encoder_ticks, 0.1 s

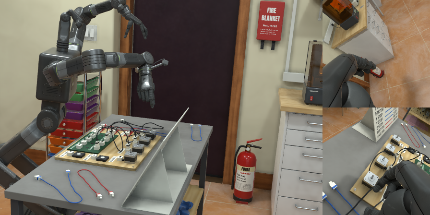R joints 124 47 -113 100 -103 108 -33, 516 -345 1009, 25 -2 -97, -13 -99 -2, 18, tips 15 24 124, 15 70 125, 7 44 74, -10 40 66, -21 39 59. L joints 4 136 39 99 123 -76 35, 405 267 1261, 0 0 -100, -100 0 0, 96, tips 15 12 123, 21 -106 124, 4 -106 125, -13 -107 122, -28 -104 102. Torso joints 231. Base. Camera 478 -2303 1498, 4 97 -25, 100 -3 5
3464,2580,758,3184,879,3277,1669,18,15,24,124,15,70,125,7,44,74,-10,40,66,-21,39,59,2090,3601,2495,3174,3451,1178,2450,96,15,12,123,21,-106,124,4,-106,125,-13,-107,122,-28,-104,102,231,0,0,2048

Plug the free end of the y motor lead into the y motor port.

3460,2511,698,3072,1018,3276,1824,18,15,24,124,15,69,125,7,44,74,-10,40,66,-21,40,59,2088,3600,2494,3176,3450,1180,2451,96,15,12,123,21,-106,124,4,-106,125,-13,-107,122,-28,-104,102,233,0,0,2048
